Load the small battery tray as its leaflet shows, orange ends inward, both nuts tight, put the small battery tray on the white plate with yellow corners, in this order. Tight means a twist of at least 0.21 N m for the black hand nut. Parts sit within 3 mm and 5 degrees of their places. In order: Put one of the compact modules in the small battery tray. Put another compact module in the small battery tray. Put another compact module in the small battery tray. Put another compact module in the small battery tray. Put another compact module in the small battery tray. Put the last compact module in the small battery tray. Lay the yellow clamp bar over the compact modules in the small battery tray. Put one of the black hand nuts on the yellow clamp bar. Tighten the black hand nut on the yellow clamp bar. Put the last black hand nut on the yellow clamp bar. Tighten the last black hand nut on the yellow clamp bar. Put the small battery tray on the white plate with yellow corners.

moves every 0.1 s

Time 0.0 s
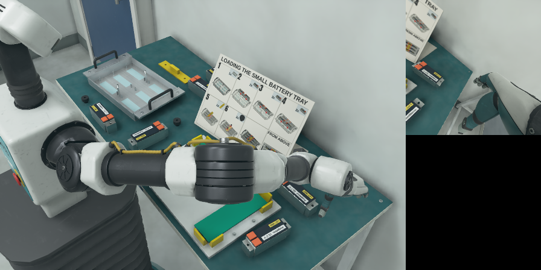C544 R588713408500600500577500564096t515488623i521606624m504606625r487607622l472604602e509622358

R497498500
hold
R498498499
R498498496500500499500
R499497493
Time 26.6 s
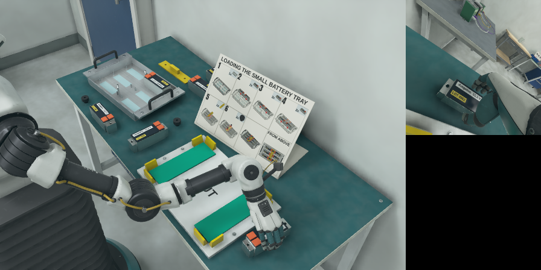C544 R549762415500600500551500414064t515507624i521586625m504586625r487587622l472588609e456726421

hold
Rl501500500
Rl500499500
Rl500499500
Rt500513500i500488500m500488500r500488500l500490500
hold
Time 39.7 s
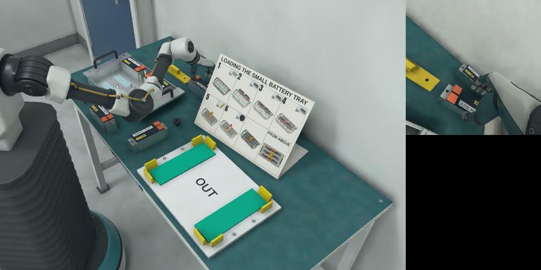C544 R500754601499600500575501566059t515510624i521583626m504584625r487584622l473586609e443719514

R504505493l500501500
R501509496500501499500
R499512499
R498513500l500501500
R498510500
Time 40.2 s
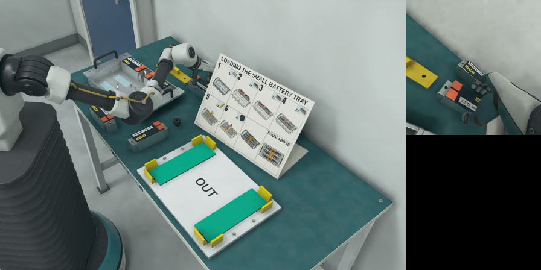C544 R501758599500600500576500565063t515508624i521586626m504586625r487586622l473587609e442720513

R499507499l500501500
R499503499l500501500
R499501499
hold
hold
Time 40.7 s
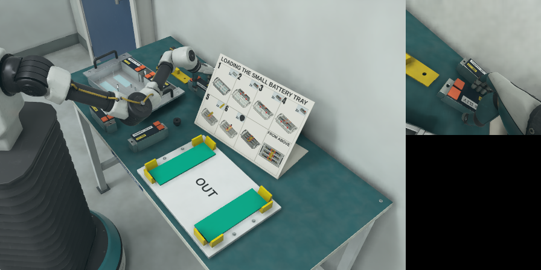C544 R501762599500600500576500565064t515507624i521586626m504586625r487586622l473589609e441722513

hold
Rt500512500i500489500m500488500r500488500l500488500
hold
Rt500511500i500489500m500488500r500488499l499490499
Rt500499500i500495500m500496500r500495499l499496500
Rt501510498i500495499m500498499r500498499
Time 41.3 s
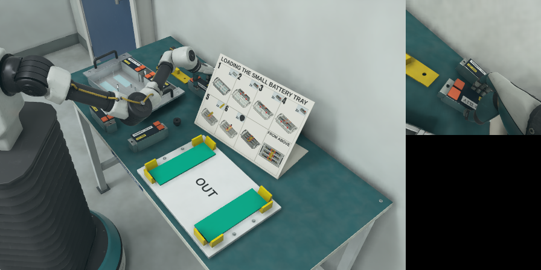C544 R501762599500600500576500565045t515515625i521575626m504575626r487575622l472575609e441722514

Rt502523495i500490498m500496498r501497499
Rt503532492i499486497m500494498r501496499
Rm500493498
R499495499t502532491i499483496m500489498l500496500
R499492499
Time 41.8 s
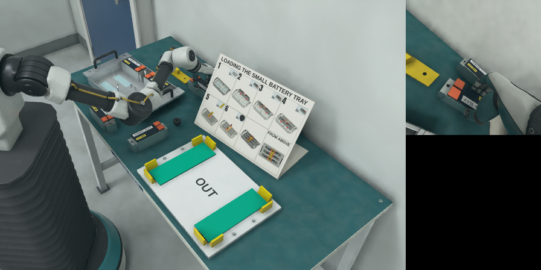C544 R501762599500600500576500565042t515518624i521575625m504576625r488576621l472574609e441722513

R498483499
R497471500i500482496l500499500
R495460500
R492453501
R487453502500499500500
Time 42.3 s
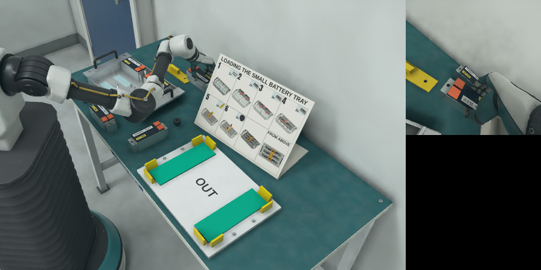C544 R499747600500600500576500565042t516518624i521575626m503575626r488575621l472571609e445717512

R482456504
R475463507
R469469509500499501500
R466478509
R467485509500499500500
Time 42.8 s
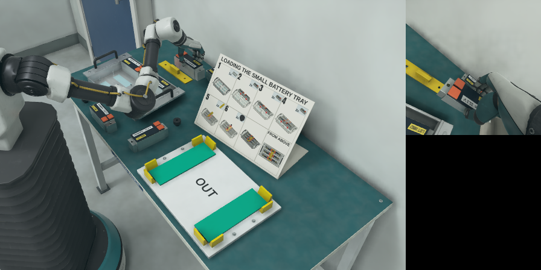C544 R485733604500600500575500566042t516518624i521575626m503575626r488575621l472571609e444716516

R475491507
R487494503
hold
R499496498
hold
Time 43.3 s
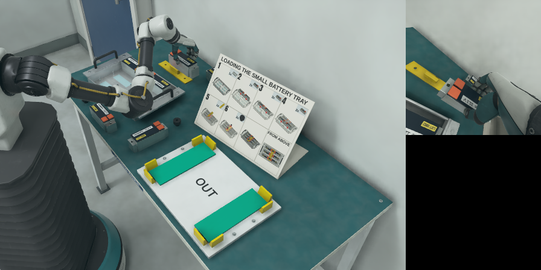C544 R481732606500600500575500566042t516518624i521575626m504575626r488575621l472571609e442719519

B500501500
B497506500
Rt500532491i500483496m501490497r500497500 B491517501
B484529501
B479539501
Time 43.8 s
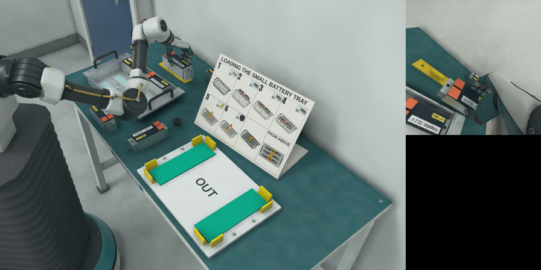C544 R475733604499600500575501566042t515518624i521575626m504575626r488576622l472571609e435719516

B475546502
B474548502
B475546502
B479540501
B483531501
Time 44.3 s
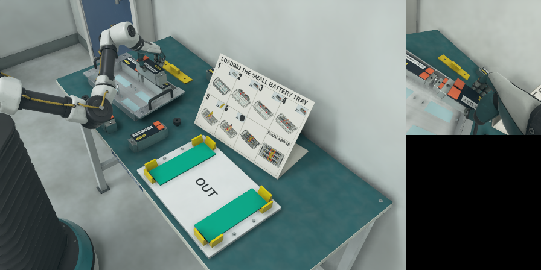C544 R446732592500600500574500567042t515518624i521575626m504575626r488576622l472571609e410719506

B489521501
hold
hold
hold
hold
